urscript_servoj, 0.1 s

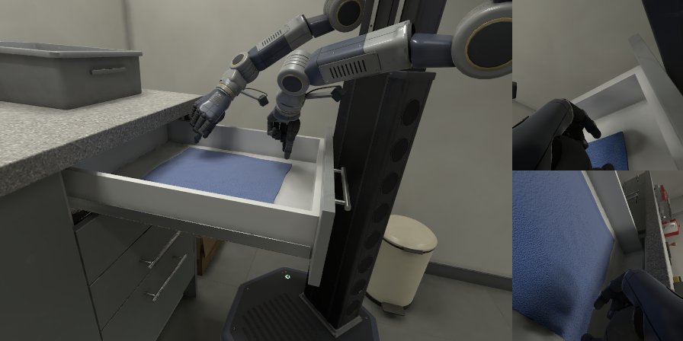R joints 8 -40 24 89 79 -37 -134, 217 -317 814, 29 -36 -89, 76 65 -1, 22, tips 15 21 124, 15 72 125, 6 44 75, -10 41 66, -22 39 60. L joints 1 -14 -64 78 -157 54 109, 50 -129 815, 0 0 -100, 50 87 0, 22, tips 15 -21 124, 15 -73 125, 7 -43 74, -10 -40 66, -22 -39 60. Torso joints 766. Camera 495 420 1067, -49 -77 -41, -85 52 7
servoj([0.1455, -0.6940, 0.4239, 1.5613, 1.3815, -0.6376, -2.3361]) # right
rq_move(197) # right
set_thumb([0.015, 0.021, 0.124]) # right
set_index([0.015, 0.072, 0.125]) # right
set_middle([0.006, 0.044, 0.075]) # right
set_ring([-0.010, 0.041, 0.066]) # right
set_little([-0.022, 0.039, 0.060]) # right
servoj([0.0160, -0.2479, -1.1109, 1.3577, -2.7365, 0.9430, 1.9000]) # left
rq_move(195) # left
set_thumb([0.015, -0.021, 0.124]) # left
set_index([0.015, -0.073, 0.125]) # left
set_middle([0.007, -0.043, 0.074]) # left
set_ring([-0.010, -0.040, 0.066]) # left
set_little([-0.022, -0.039, 0.060]) # left
set_torso([0.766])

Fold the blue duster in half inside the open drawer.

servoj([0.1392, -0.6742, 0.4308, 1.5359, 1.3851, -0.6386, -2.3460]) # right
rq_move(196) # right
servoj([0.0192, -0.2409, -1.1158, 1.3378, -2.7260, 0.9283, 1.8924]) # left
rq_move(196) # left
set_thumb([0.015, -0.020, 0.124]) # left
